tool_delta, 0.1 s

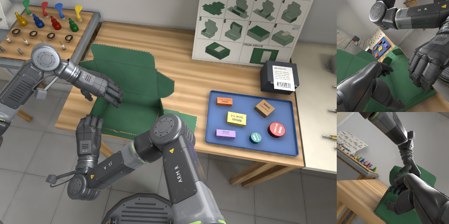R -283 662 291, -7 63 77, -4 -78 63, 29, tips 15 25 125, 21 69 126, 4 68 125, -12 69 121, -28 71 110. L -235 613 363, 5 100 5, -97 3 23, 90, tips 15 6 124, 21 -99 125, 4 -99 125, -12 -99 122, -28 -100 105. Base. Camera 1528, -1 89 46, 100 1 0

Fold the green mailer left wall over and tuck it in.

R499494504502500499485t499503499i499479494m500500500l500500500 L496461499499497500499t500500500i500501500m500500500r500500500l500501500 B500500500
